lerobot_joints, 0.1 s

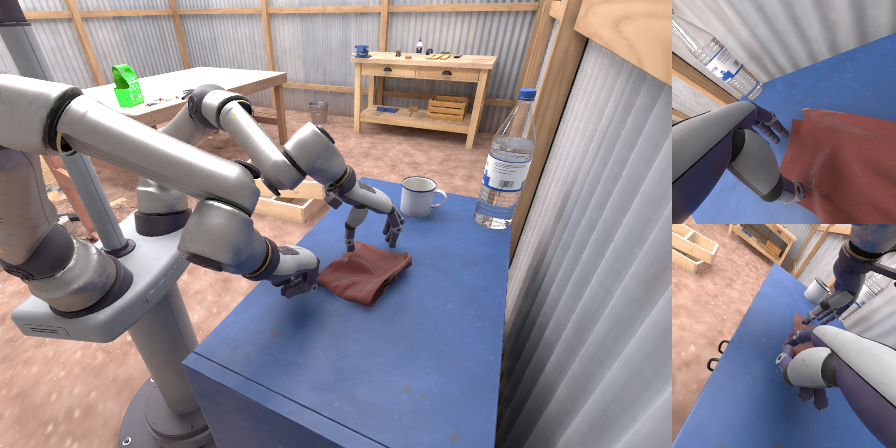R joints 1 27 95 21 39 -76, 520 -221 9, 2 2 -100, 54 84 3, 0, tips 36 86 104, 29 124 132, 6 27 83, -11 25 77. L joints -37 63 61 -57 61 82, 658 -66 36, -1 3 -100, -94 -35 0, 73, tips 17 -6 137, 27 -96 138, 5 -96 138, -16 -97 134. Camera 658 -655 463, -11 83 -54, 99 12 -2
{"right_j1.pos": 0.9, "right_j2.pos": 27.0, "right_j3.pos": 95.3, "right_j4.pos": 21.2, "right_j5.pos": 39.2, "right_j6.pos": -76.0, "right_grip.pos": 0, "right_thumb_x.pos": 36.3, "right_thumb_y.pos": 85.7, "right_thumb_z.pos": 104.1, "right_index_x.pos": 29.4, "right_index_y.pos": 124.1, "right_index_z.pos": 132.4, "right_middle_x.pos": 5.5, "right_middle_y.pos": 27.4, "right_middle_z.pos": 83.4, "right_ring_x.pos": -10.6, "right_ring_y.pos": 24.6, "right_ring_z.pos": 77.0, "left_j1.pos": -37.0, "left_j2.pos": 62.7, "left_j3.pos": 60.8, "left_j4.pos": -56.8, "left_j5.pos": 60.8, "left_j6.pos": 82.1, "left_grip.pos": 69, "left_thumb_x.pos": 16.9, "left_thumb_y.pos": -6.2, "left_thumb_z.pos": 137.0, "left_index_x.pos": 26.6, "left_index_y.pos": -95.8, "left_index_z.pos": 138.3, "left_middle_x.pos": 5.5, "left_middle_y.pos": -96.0, "left_middle_z.pos": 138.1, "left_ring_x.pos": -15.9, "left_ring_y.pos": -96.7, "left_ring_z.pos": 133.7}

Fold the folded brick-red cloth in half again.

{"right_j1.pos": 0.9, "right_j2.pos": 27.1, "right_j3.pos": 95.3, "right_j4.pos": 21.0, "right_j5.pos": 39.2, "right_j6.pos": -75.9, "right_grip.pos": 0, "right_thumb_x.pos": 36.2, "right_thumb_y.pos": 85.6, "right_thumb_z.pos": 104.1, "right_index_x.pos": 29.4, "right_index_y.pos": 123.6, "right_index_z.pos": 132.7, "right_middle_x.pos": 5.5, "right_middle_y.pos": 27.2, "right_middle_z.pos": 83.4, "right_ring_x.pos": -10.5, "right_ring_y.pos": 24.8, "right_ring_z.pos": 76.7, "left_j1.pos": -37.0, "left_j2.pos": 62.8, "left_j3.pos": 61.0, "left_j4.pos": -56.9, "left_j5.pos": 60.6, "left_j6.pos": 82.2, "left_grip.pos": 69, "left_thumb_x.pos": 16.9, "left_thumb_y.pos": -6.3, "left_thumb_z.pos": 137.1, "left_index_x.pos": 26.8, "left_index_y.pos": -95.3, "left_index_z.pos": 138.2, "left_middle_x.pos": 5.5, "left_middle_y.pos": -95.5, "left_middle_z.pos": 137.9, "left_ring_x.pos": -16.0, "left_ring_y.pos": -96.4, "left_ring_z.pos": 133.6}
